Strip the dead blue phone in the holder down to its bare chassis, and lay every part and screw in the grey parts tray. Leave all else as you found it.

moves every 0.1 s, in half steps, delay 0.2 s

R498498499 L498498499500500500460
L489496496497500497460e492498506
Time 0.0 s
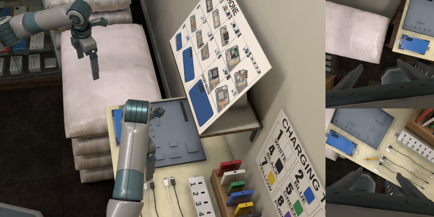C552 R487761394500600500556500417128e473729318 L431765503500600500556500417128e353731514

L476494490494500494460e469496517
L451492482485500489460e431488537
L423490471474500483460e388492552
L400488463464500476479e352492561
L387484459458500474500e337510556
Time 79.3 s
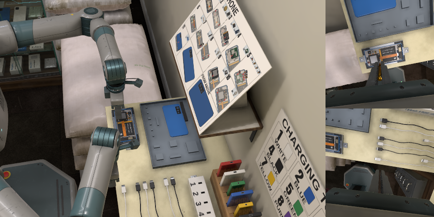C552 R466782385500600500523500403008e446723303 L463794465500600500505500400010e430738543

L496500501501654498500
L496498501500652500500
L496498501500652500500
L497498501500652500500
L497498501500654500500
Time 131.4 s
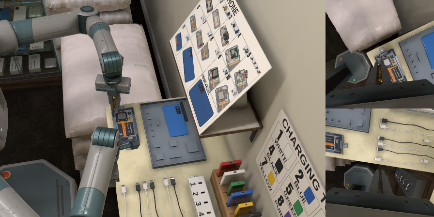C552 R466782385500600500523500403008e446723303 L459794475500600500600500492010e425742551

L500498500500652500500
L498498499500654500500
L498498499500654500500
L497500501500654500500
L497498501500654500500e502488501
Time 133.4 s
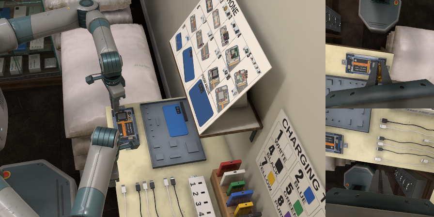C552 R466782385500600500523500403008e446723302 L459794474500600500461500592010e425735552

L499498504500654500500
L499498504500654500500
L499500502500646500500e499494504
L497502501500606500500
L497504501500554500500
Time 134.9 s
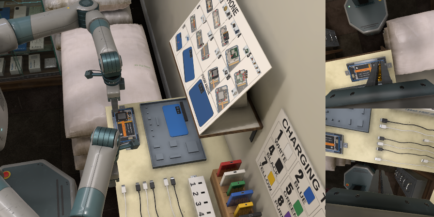C552 R466782385500600500523500403008e446723303 L459795474500600500473500596010e425735552

L498502499498344499500
L498502499498344499500e501510496
L498502499498344499500
L498502499497344501500
L500502500497344501500
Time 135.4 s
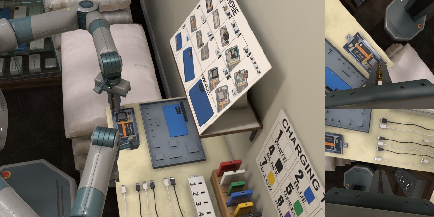C552 R466782385500600500523500403008e446723303 L459795474500600500403500525010e425736551

L500502500499344502500
L500502500500344500500
L500502500500344500500e501510496
L498502499500344500500
L497502501498344499500
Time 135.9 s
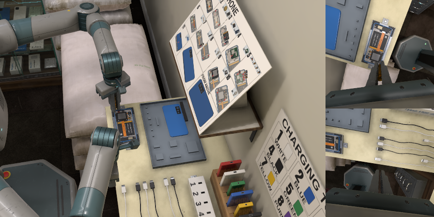C552 R466782385500600500523500403008e446723303 L459795474500600500429500429010e425738551

L497502501498344499500
L496502501498344499500
L496502501500342500500
L496502501500342500500e498514499
L496502501500344500500
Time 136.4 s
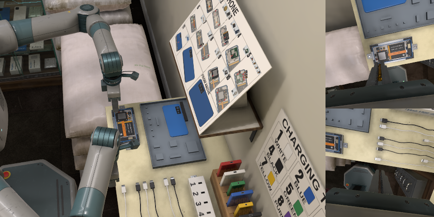C552 R466782385500600500523500403008e446723303 L459795474500600500526500403010e425740551

L497502501498344499500
L497502501498344499500
L497502501498352499500
L497502501500390500500
hold
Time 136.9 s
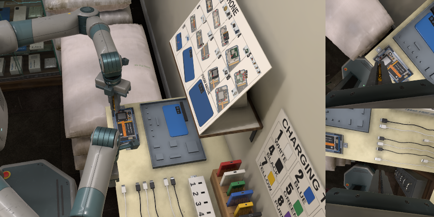C552 R466782385500600500523500403008e446723303 L459795475500600500597500474010e425743550

L498502499500470500500
hold
hold
hold
hold
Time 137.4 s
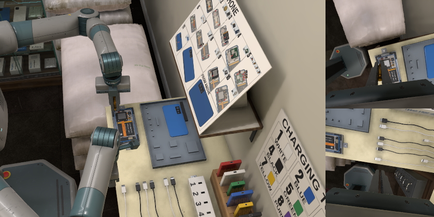C552 R466782385500600500523500403008e446723303 L459795475500600500599500512010e425744550

L497498501e501484503
L497494501498508499500e499470508
L497494501498544499500e502458507
L497494501500586500500
L497496501500618500500
L499498502500634500500
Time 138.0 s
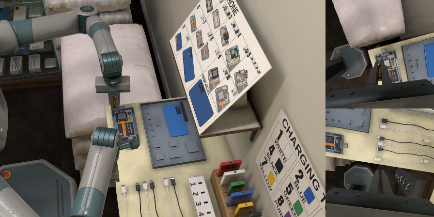C552 R466782385500600500523500403008e446723303 L459794475500600500600500506010e425741551

L500498500500640500500
L500498500500642500500
L500496500500644500500e503488499
L497498501500644500500
L497498501500644500500
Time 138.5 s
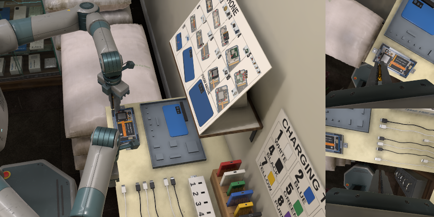C552 R466782385500600500523500403008e446723303 L459794474500600500569500428010e425738551

L496500501500644500500
L496500499500644500500
L496500499500644500500
L496498499500644500500e503488499
L498498499500644500500
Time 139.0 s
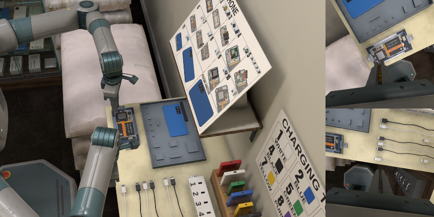C552 R466782385500600500523500403008e446723303 L459794474500600500479500402010e425736551

L497496501501644498500
L497498501500644500500
L497498501500644500500
L497498501500642500500
L497498501500642500500
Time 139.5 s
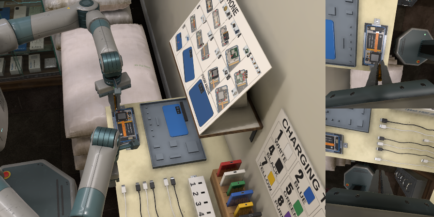C552 R466782385500600500523500403008e446723303 L459794474500600500407500462010e425734551

L497498501498644499500e499490502
L497500503498644499500
L497498503498644499500
L495498503501644498500
L495498503501644498500
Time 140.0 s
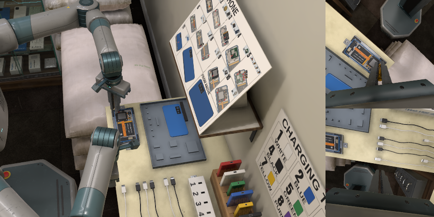C552 R466782385500600500523500403008e446723303 L459794474500600500412500547010e425733552

L497498501501644498500
L499498502500644500500
L499498502500644500500e500492500
L497498501500644500500
L497498501500644500500
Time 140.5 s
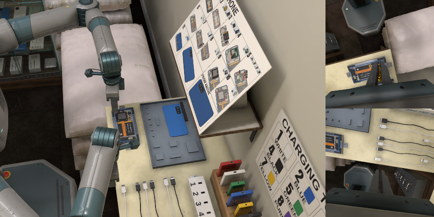C552 R466782385500600500523500403008e446723303 L459794474500600500499500600010e425733552

L497500501500636500500
L499502502500600500500
L499504502500550500500
L497504501500480500500
L497502501500418500500
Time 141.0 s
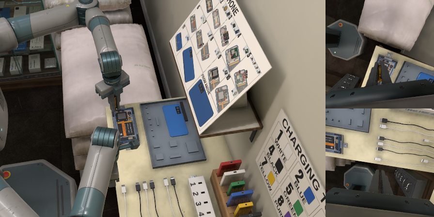C552 R466782385500600500523500403008e446723303 L459794475500600500579500561010e425731552

L496502501500376500500
L496502499500356500500e500508500
L496502499500348500500
L498502499500346500500
L498502499500344500500
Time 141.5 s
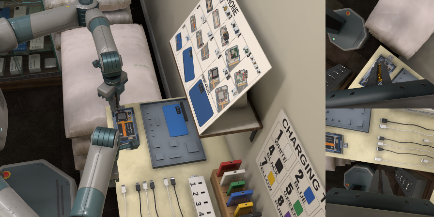C552 R466782385500600500523500403008e446723302 L459795475500600500544500590010e425733552

L498502499498344499500e501508496
L498502499498344499500
L498502499500344500500
L498502499500344500500
L500502500500344500500
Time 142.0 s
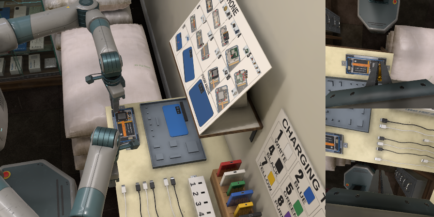C552 R466782385500600500523500403008e446723303 L459795474500600500454500589010e425734552

L500502500500344500500e500508500
L499502502498344499500
L497502501498344499500
L497502501500344500500
L497502501500344500500
